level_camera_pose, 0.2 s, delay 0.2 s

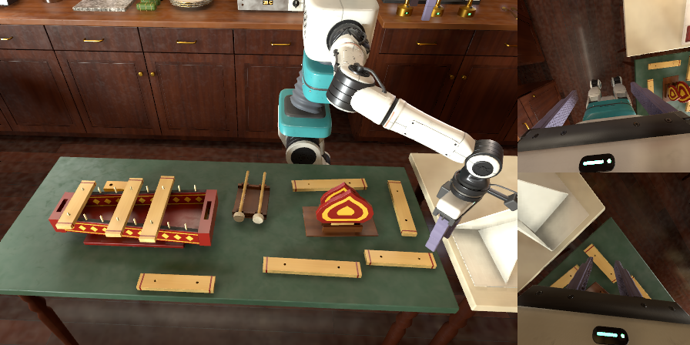R 447 712 534, 0 100 0, -78 0 -62, 51. L 530 391 1219, 0 100 0, -5 0 -100, 128. Base. Camera 871, 0 68 74, 100 0 0
R612678384500600500422500438051 L633598555500600500495500400128 B500500500

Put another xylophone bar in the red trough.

R609684387500600500439500421057
